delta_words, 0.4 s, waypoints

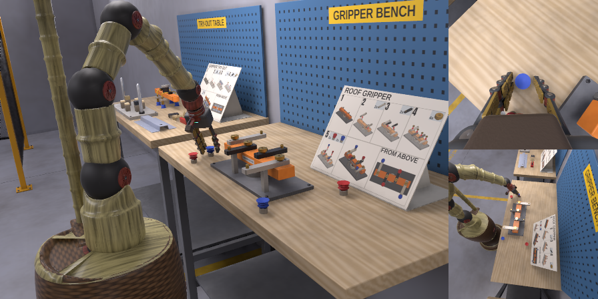R -98 483 1647, 17 90 41, 92 0 -39, 48. Base. Camera 521, -2 29 96, 100 8 0

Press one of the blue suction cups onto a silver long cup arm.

R right 0 cw 1 close 27 B500500500
